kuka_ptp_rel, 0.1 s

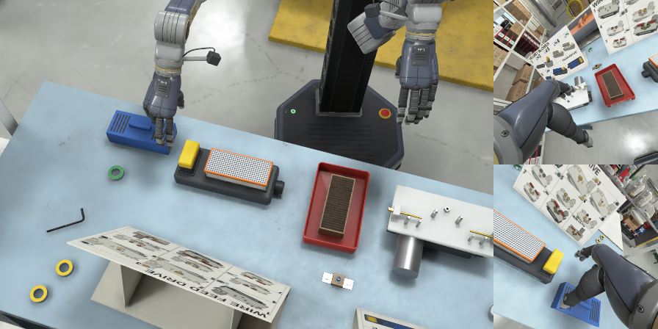R joints 84 77 -62 87 69 -80 9, 476 -514 1007, 0 1 -100, 97 -24 0, 95, tips 15 -8 124, 24 102 125, 6 102 125, -10 40 66, -22 39 60. L joints -57 80 27 90 -59 -115 -8, 476 -4 1141, 0 0 -100, -100 0 0, 96, tips 15 12 123, 21 -106 124, 4 -106 125, -13 -107 122, -28 -104 102. Torso joints 532. Camera 1210 -299 2165, -48 -3 -88, -4 100 -1

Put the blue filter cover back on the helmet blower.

R: PTP_REL {A1 1.40, A2 0.19, A3 0.50, A4 -2.57, A5 1.41, A6 0.37, A7 -3.82}
R: GRIP(95.5)
L: PTP_REL {A1 0.05, A2 0.19, A3 -0.05, A4 -0.14, A5 -0.05, A6 -0.07, A7 -0.03}
SET_torso({t1 -1.1})
